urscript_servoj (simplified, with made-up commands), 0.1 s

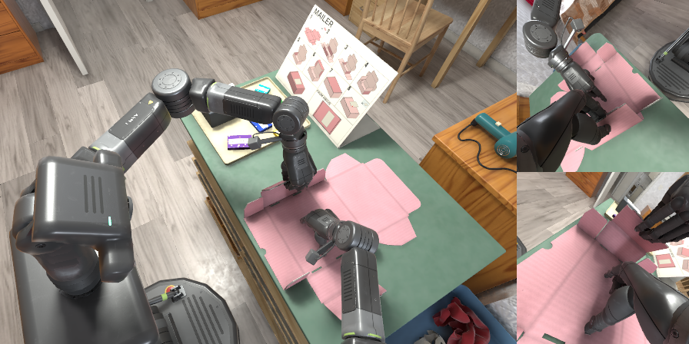R joints 93 29 -90 82 109 -55 -45, 547 -33 14, 1 0 -100, 2 100 0, 67, tips 15 -9 124, 15 102 125, 6 44 74, -10 40 66, -22 39 60. L joints 108 31 -89 83 107 -79 -39, 540 106 122, 1 30 -96, 2 95 30, 0, tips 15 -37 124, 21 -51 124, 4 -51 125, -12 -52 121, -28 -53 110. Torso joints 155. Base. Camera 241 -258 876, 27 48 -84, 87 -49 0
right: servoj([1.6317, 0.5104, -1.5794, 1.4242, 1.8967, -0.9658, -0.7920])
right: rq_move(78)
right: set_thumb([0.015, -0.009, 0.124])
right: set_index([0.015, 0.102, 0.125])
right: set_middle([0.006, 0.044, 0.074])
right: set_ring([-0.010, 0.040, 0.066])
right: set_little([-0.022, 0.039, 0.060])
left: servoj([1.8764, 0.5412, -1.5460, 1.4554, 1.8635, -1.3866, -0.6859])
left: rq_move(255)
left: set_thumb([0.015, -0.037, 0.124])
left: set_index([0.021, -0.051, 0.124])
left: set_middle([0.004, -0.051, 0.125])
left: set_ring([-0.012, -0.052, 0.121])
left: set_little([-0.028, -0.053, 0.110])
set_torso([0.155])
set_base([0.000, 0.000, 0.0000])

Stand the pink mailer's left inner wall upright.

right: servoj([1.6084, 0.5075, -1.5881, 1.4110, 1.8915, -0.9544, -0.8102])
right: rq_move(117)
right: set_thumb([0.014, 0.014, 0.128])
right: set_index([0.014, 0.089, 0.127])
right: set_middle([0.006, 0.043, 0.073])
right: set_little([-0.021, 0.039, 0.060])
left: servoj([1.8913, 0.4439, -1.5756, 1.4171, 1.8183, -1.4105, -0.6262])
left: set_thumb([0.016, -0.050, 0.120])
left: set_index([0.021, -0.048, 0.123])
left: set_middle([0.004, -0.050, 0.125])
left: set_ring([-0.012, -0.048, 0.120])
left: set_little([-0.027, -0.049, 0.108])
set_torso([0.154])
